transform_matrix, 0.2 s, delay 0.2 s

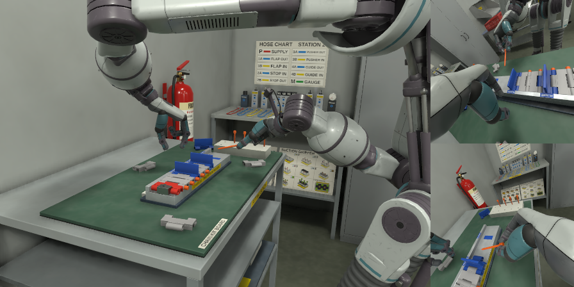R 444 124 134, 61 49 -62, 54 -83 -13, 0, tips 22 44 153, 24 71 155, 9 56 78. L 611 297 121, 1 -4 -100, 35 94 -4, 21, tips 21 -30 153, 22 -87 155, 8 -54 93. Base. Camera -385 861 424, 77 -58 -25, -59 -80 2
right matrix: 0.582 0.538 0.610 0.444 0.259 -0.834 0.488 0.124 0.771 -0.126 -0.624 0.134; gripper: 0.000; thumb: 0.022 0.044 0.153; index: 0.024 0.071 0.155; middle: 0.009 0.056 0.078
left matrix: -0.937 0.350 0.008 0.611 0.349 0.936 -0.041 0.297 -0.022 -0.036 -0.999 0.121; gripper: 0.021; thumb: 0.021 -0.030 0.153; index: 0.022 -0.087 0.155; middle: 0.008 -0.054 0.093
base: 0.000 0.000 0.000

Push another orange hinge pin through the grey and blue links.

right matrix: 0.482 0.467 0.742 0.398 0.030 -0.855 0.518 0.164 0.876 -0.227 -0.426 0.087; thumb: 0.024 0.053 0.150; index: 0.025 0.062 0.152; middle: 0.009 0.055 0.079
left matrix: -0.787 0.617 0.001 0.634 0.617 0.787 -0.025 0.316 -0.016 -0.019 -1.000 0.112; thumb: 0.022 -0.029 0.153; middle: 0.008 -0.055 0.092
